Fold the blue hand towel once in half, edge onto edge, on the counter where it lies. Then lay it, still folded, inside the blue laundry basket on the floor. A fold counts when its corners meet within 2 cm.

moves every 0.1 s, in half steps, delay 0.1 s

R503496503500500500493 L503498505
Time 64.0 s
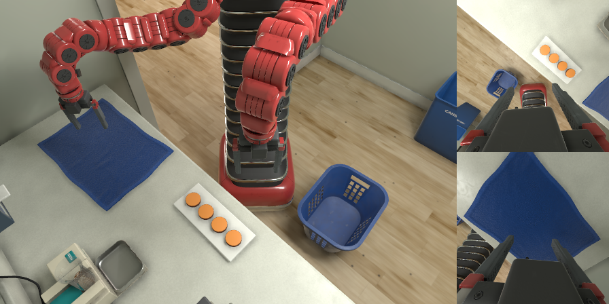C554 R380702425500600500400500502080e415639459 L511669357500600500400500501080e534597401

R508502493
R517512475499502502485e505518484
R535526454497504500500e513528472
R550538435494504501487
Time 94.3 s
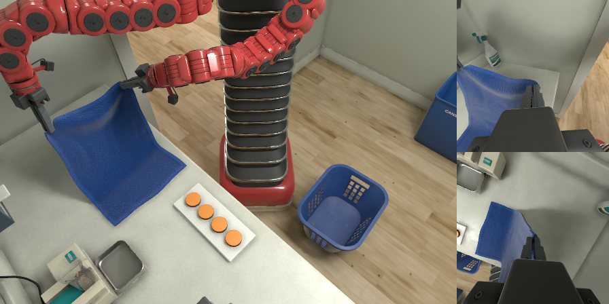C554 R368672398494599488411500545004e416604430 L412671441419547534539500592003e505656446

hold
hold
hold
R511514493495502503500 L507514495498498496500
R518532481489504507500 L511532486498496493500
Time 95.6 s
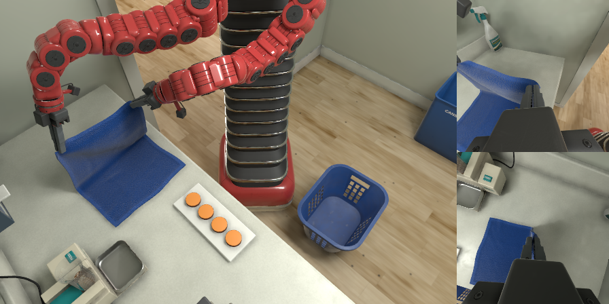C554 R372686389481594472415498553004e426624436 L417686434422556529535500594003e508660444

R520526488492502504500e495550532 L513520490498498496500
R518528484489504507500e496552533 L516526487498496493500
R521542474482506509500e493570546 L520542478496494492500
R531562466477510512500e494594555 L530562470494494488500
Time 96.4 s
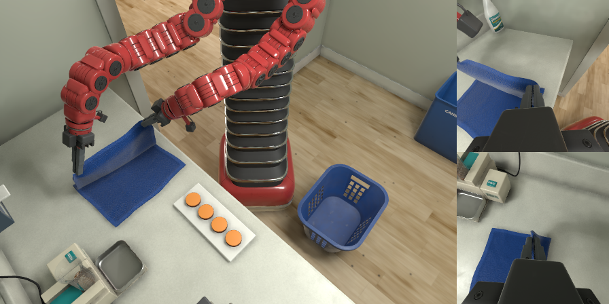C554 R382705378468585458419499559004e428654451 L425705424428566522530500595003e512665441

R548572459484510510500 L549572462496502486500
R546568462487510510500 L547568461494502488500
R542558464491508508500 L545562464
R540554466 L540552463497500495500
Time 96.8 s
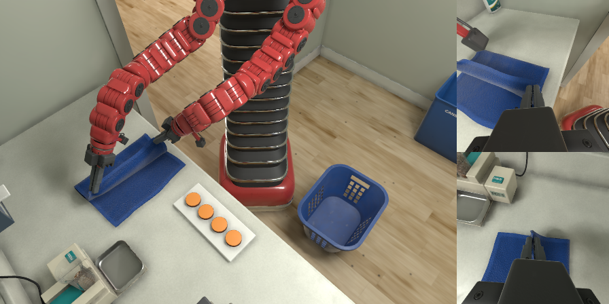C554 R389717371462580454423500563004e434662450 L432717418433571522531500595003e514666437

R538544469 L538544469
R533534472 L533532472
R522520482 L524522483
R512510494499502502500
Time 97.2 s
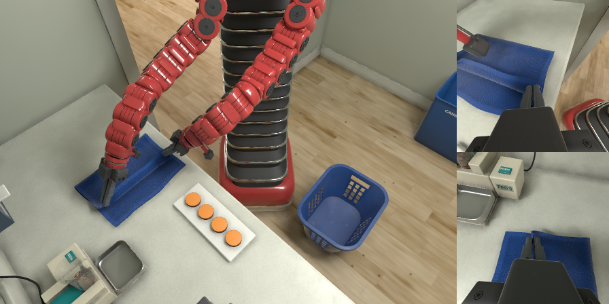C554 R395726365460578453424500565004e442667443 L438726412435573521531500595003e518666432

hold
hold
hold
hold
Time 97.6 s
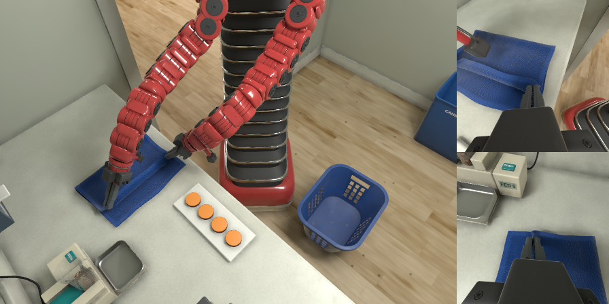C554 R396727364459578453424500565004e443668443 L439727411435573521531500595003e518666432

hold
R500496503
R497496503
hold
hold
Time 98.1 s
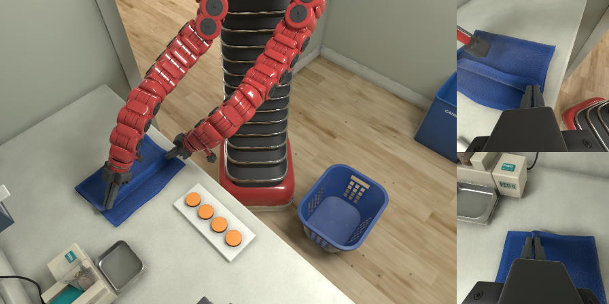C554 R396727365459578453424500565004e443668443 L439727411435573521531500595003e518666432

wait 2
R508498496 L507500498
R513502493 L511504496
R517504488 L515506494
R516506490500500500521 L514506496500500500522
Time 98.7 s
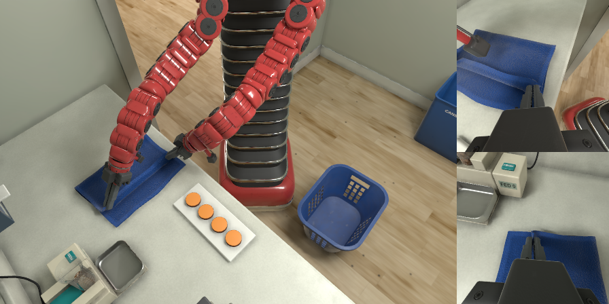C554 R396727364459578453424500565004e444668443 L439727411435573521531500595003e518666432

R512502492 L510504498
hold
hold
hold
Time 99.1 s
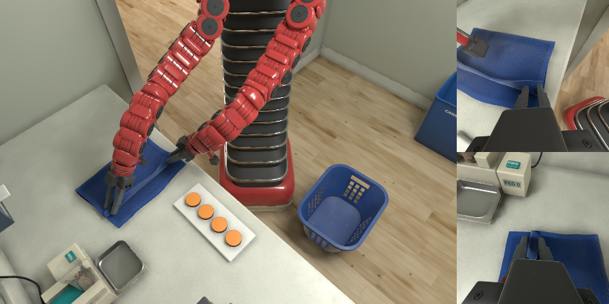C554 R398729362459578453424500565025e445668441 L441728409435573521531500595025e519667431

hold
hold
R509492495 L511494496
R517488488 L517490488
R526488480 L526490480
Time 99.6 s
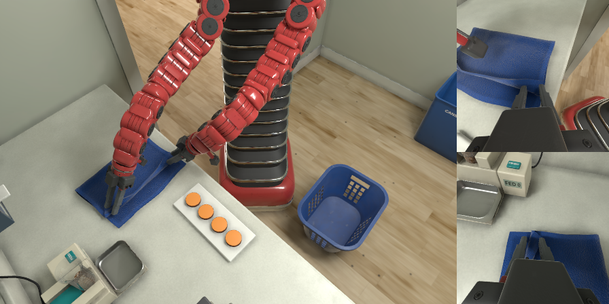C554 R399728361460578453424500565025e446668440 L442728409435573521531500595025e520667431

R530492476 L529492474
R533494472 L533494472
R534492474 L533490472
R533480478 L531480474
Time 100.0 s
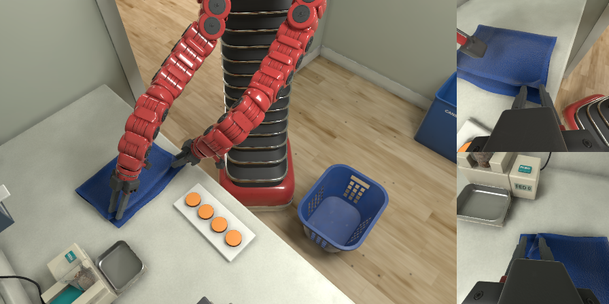C554 R404727357460578453424500565025e449667437 L446727405435573521531500595025e522666428

R531464484500500500504 L528466479500500500504
R524446499 L516448490
R517434517500500500504 L506434499500500500505
R513434526 L497434507
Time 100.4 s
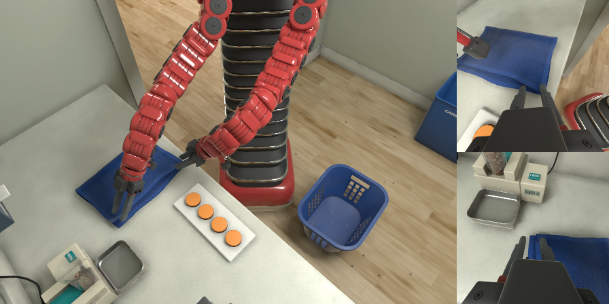C554 R409719355459578452424500565030e450664436 L450720401435573520531500595030e526664426

R507444529 L494442511
R506464518 L494464508
L499480504
hold
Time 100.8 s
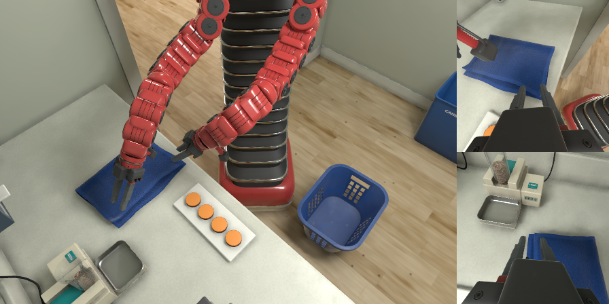C554 R410712358459578452424500565030e447662440 L449713402435573521531500595030e525663427

hold
hold
hold
hold
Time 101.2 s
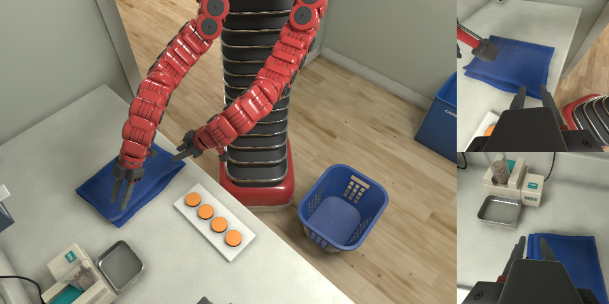C554 R410713358460578452424500565030e447662440 L449712402435573521531500595030e525662427

hold
R502496504 L502498501
hold
R502496504
hold
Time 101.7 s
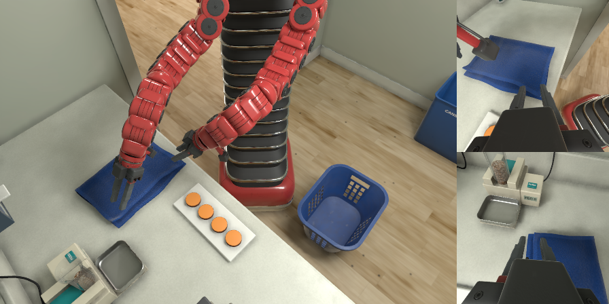C554 R410712358460578453424500565030e447662440 L449713402435573521531500595030e525662427

hold
R483504505500500500496 L490504512500500500496
R464510509500500500490 L478510524500500500490
R443522513 L468522533
R439532512499500502492 L465532534500500500485
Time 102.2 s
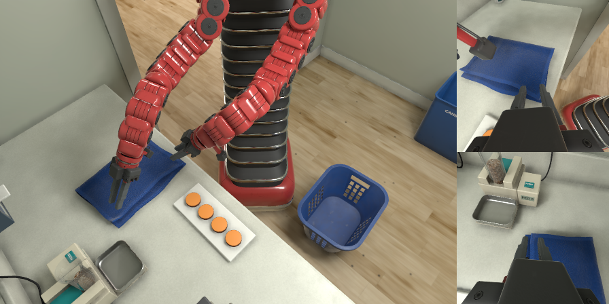C554 R405715359460579453424500565020e445663440 L446715405435573521531500595020e523663429

R446544510 L470546530
R461554507 L477556522
R482558503 L493562515
R497554500 L503556503
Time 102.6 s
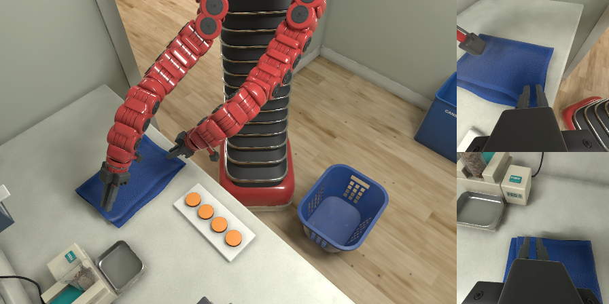C554 R397723360460578453424500565012e444664439 L441723409435573522531499595012e520665430

R511538493 L517540495
R521520486 L521520486
R528504481 L527508483
R528498481 L526500480
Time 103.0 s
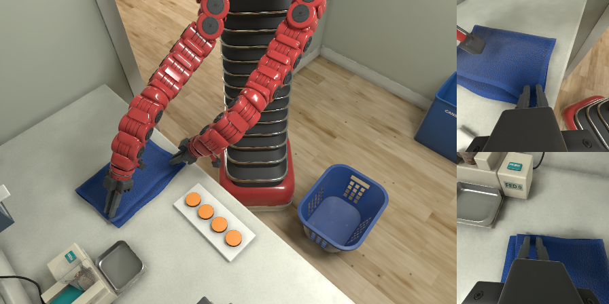C554 R398730359460578452424500565012e447667437 L443729407435573521531500595012e520666429

R525496482 L526498480
R526496480 L524496480
R525496482 L524496483
R524494483 L523494485
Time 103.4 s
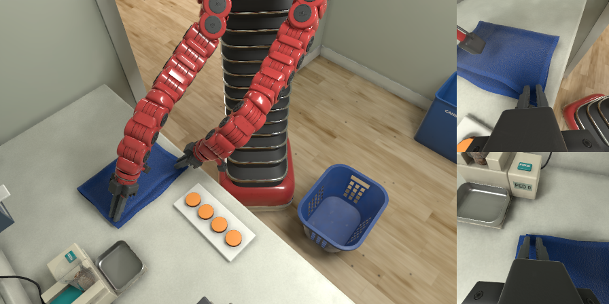C554 R402730355459578453424500565012e451667433 L448730404435573521531500595012e523665427

R522484489 L522486489
R517472495500500500504 L518474494499500502504
R515460504 L513460500
R513452513500500500510 L508454506500500500509
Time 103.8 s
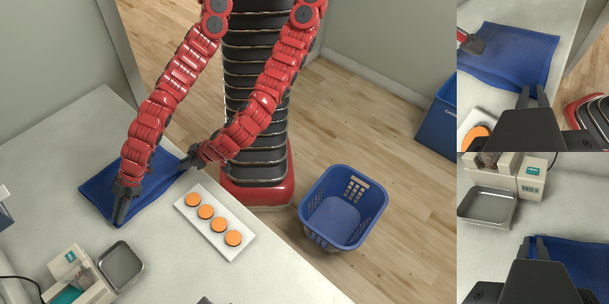C554 R406727353459578452424500565016e453666432 L451727401435573521531500595016e525665426

R514444524 L499446507
R516440531498500499506 L494444508500500500506
R514446537 L489446507
R513458538501500498500 L487456507
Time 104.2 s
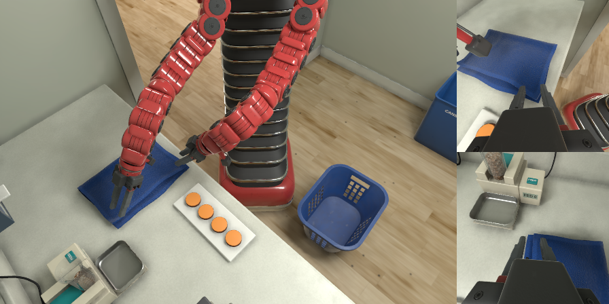C554 R408718357459578452424500565031e449664437 L451718402435573520530501595030e526665428

R509474528 L489470507502502501500
R505488517
hold
hold
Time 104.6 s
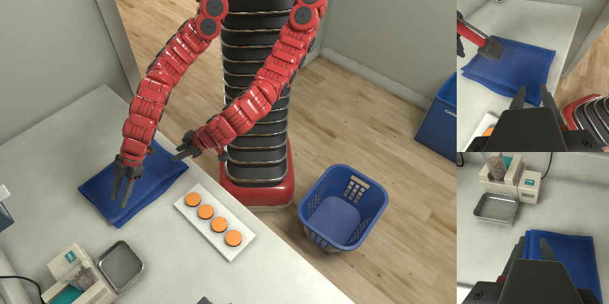C554 R409714361459578453424500565031e445663443 L449714403435573521531500595030e525663428

hold
hold
R488510493501498498504
R474526484505496497510
R466546478508494493500
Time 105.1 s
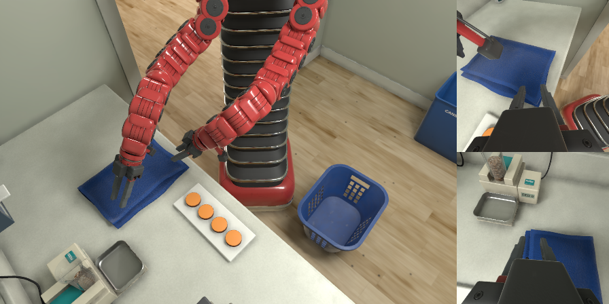C554 R408715360460579453424500564040e446663440 L449714403435573521531500595030e525663427

R468560479509492492500
R477562484508494493500
R486552491e520490450
R497534497
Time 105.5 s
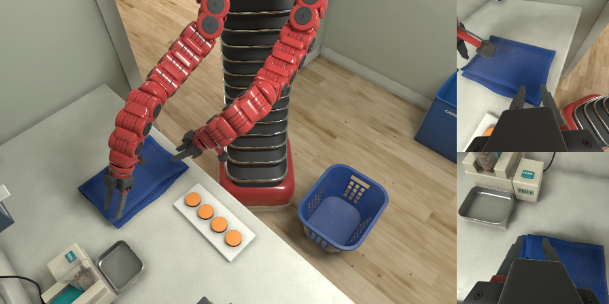C554 R402724356466582455421501562041e447662433 L449714403435573521531500595030e525663427

hold
hold
hold
hold
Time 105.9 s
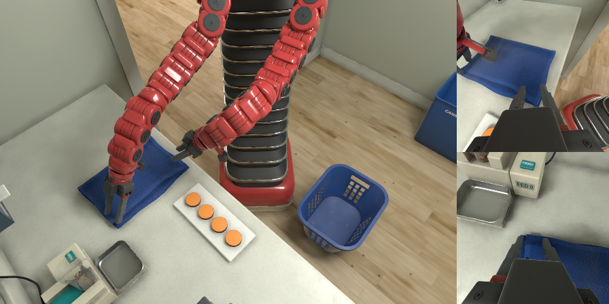C554 R402728356466583456421501561041e449661429 L449714403435573521531500595030e525663427

hold
R503500503
R503502503
R503504503
R500504503
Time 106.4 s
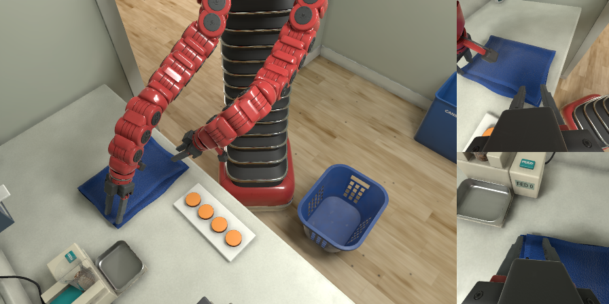C554 R402729356466583456421500561041e449662429 L449714403435573521531500595030e525663427

R500502503
R503502503
R503502503
R503504503
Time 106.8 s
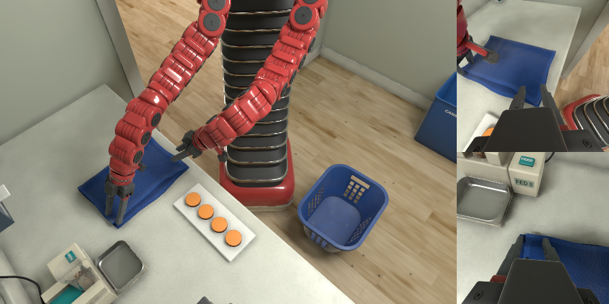C554 R401730356466583456421500561041e449662429 L449714403435573521531500595030e525663427

R502504501
R502504501
R503504503
R503504503
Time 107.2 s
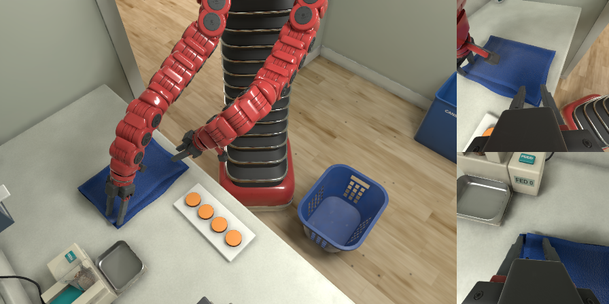C554 R401731356466583456421500561041e450662428 L449714403435573521531500595030e525663427

hold
R502496501
hold
hold
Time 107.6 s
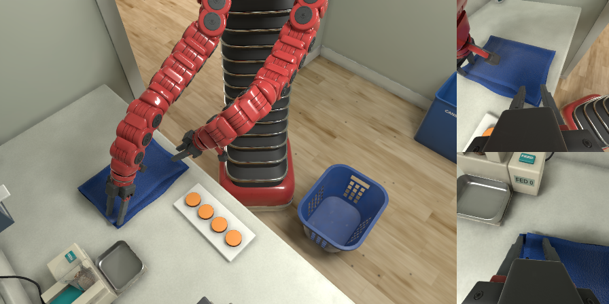C554 R402731356465583456421500561041e450662428 L449714403435573521531500595030e525663427

hold
R503498503
hold
R503498503500500500490
R503498503500500500490
R503498503500500500490
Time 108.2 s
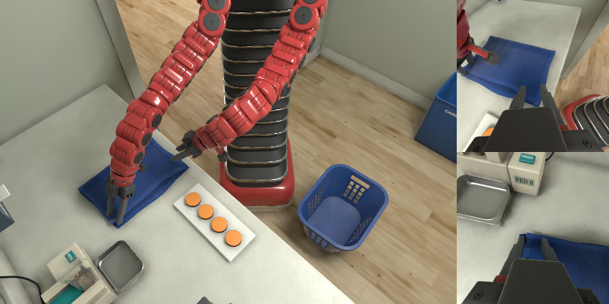C554 R402731356466583456421500561031e450662428 L449714403435573521531500595030e525663427

R502498501500500500490
R502498501500500500490
R502498501500500500490
R502498501500500500490
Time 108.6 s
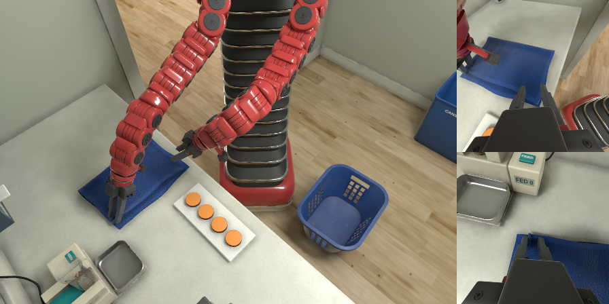C554 R402731356465583456421500561017e450662428 L449714403435573521531500595030e525663427

R503498503498500499492
R503498503498500499494
hold
R502498501500500500500
